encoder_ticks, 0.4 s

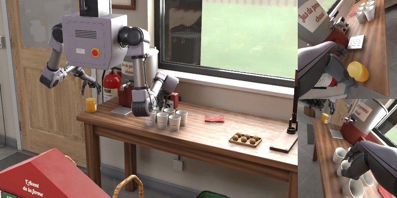R joints -18 10 128 37 -75 -31, 350 -201 952, 1 14 -99, 76 64 10, 32, tips 15 23 124, 23 70 125, 5 70 125, -13 71 121, -33 71 109. L joints 6 29 97 59 -79 -52, 464 345 934, 0 -1 -100, -56 83 0, 90, tips 15 6 124, 25 -99 125, 5 -99 125, -11 -41 66, -27 -37 60. Torso joints 597. Base. Camera -1952 -1224 1850, 86 41 -32, 43 -90 -1
1839,2156,3504,2470,1190,1696,32,15,23,124,23,70,125,5,70,125,-13,71,121,-33,71,109,2113,2379,3146,2720,1154,1452,90,15,6,124,25,-99,125,5,-99,125,-11,-41,66,-27,-37,60,597,0,0,2048

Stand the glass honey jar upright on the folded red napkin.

1839,2157,3503,2471,1190,1697,32,15,24,124,22,70,125,5,70,125,-12,70,121,-33,71,109,2120,2371,3138,2710,1155,1447,90,15,6,124,25,-98,125,5,-100,125,-12,-40,65,-27,-37,60,597,0,0,2048
